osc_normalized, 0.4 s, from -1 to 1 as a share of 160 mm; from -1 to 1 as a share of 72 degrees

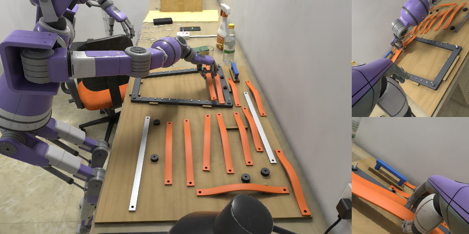R 707 102 841, 24 -3 -97, 96 -12 24, 19, tips 15 29 124, 24 63 125, 7 63 125, -10 36 62. L 304 357 986, 0 0 -100, -82 57 0, 96, tips 15 12 123, 21 -106 124, 4 -106 125, -13 -107 122. Base. Camera 390 -1019 1479, 10 79 -61, 99 -15 -3

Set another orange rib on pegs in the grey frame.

[0.002, -0.009, -0.022, 0.014, -0.002, 0.000, 0.90, 0.000, 0.000, 0.000, 0.000, 0.000, 0.000, 0.000, 0.000, 0.000, 0.000, 0.000, 0.000, 0.000, 0.000, 0.000, 0.000, 0.000, 0.000, -1.00, 0.000, 0.000, 0.000, 0.000, 0.000, 0.000, 0.000, 0.000, 0.000, 0.000, 0.000, 0.000, 0.000, 0.000, 0.000]
